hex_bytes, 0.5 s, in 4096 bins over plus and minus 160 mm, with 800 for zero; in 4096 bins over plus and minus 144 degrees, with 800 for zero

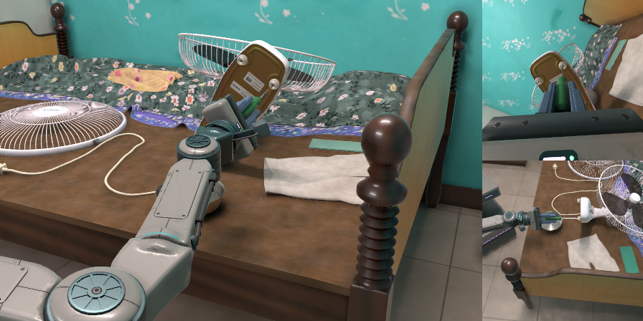R 12 298 973, 39 -12 91, 45 89 -8, 20. Camera 1007, -1 39 92, 100 2 0

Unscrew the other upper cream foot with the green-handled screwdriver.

7E37F28527F28006CDFFF
